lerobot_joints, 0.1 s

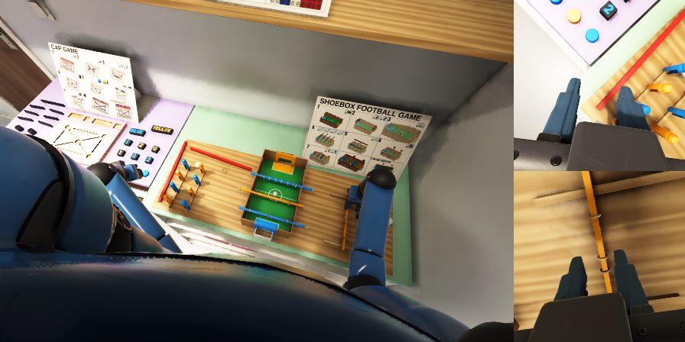R joints 4 6 90 0 -96 -5, 477 -245 85, 0 0 -100, 1 -100 0, 32. L joints 58 -7 119 11 -84 -20, 328 537 196, 40 30 -87, 60 -80 0, 40. Torso joints 802. Base. Camera 93 18 909, 46 13 -88, 28 -96 0
{"right_j1.pos": 4.2, "right_j2.pos": 6.4, "right_j3.pos": 90.0, "right_j4.pos": 0.1, "right_j5.pos": -96.3, "right_j6.pos": -4.6, "right_grip.pos": 34, "left_j1.pos": 58.2, "left_j2.pos": -6.9, "left_j3.pos": 119.5, "left_j4.pos": 10.7, "left_j5.pos": -84.4, "left_j6.pos": -19.8, "left_grip.pos": 43, "t1.pos": 801.9, "forward.pos": 0.0, "left.pos": 0.0, "turn_left.pos": 0.0}

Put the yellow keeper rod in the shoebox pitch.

{"right_j1.pos": 4.2, "right_j2.pos": 6.4, "right_j3.pos": 90.0, "right_j4.pos": 0.0, "right_j5.pos": -96.2, "right_j6.pos": -4.4, "right_grip.pos": 34, "left_j1.pos": 58.2, "left_j2.pos": -7.0, "left_j3.pos": 119.5, "left_j4.pos": 10.7, "left_j5.pos": -84.4, "left_j6.pos": -19.7, "left_grip.pos": 43, "t1.pos": 801.9, "forward.pos": 0.1, "left.pos": 0.2, "turn_left.pos": 0.0}
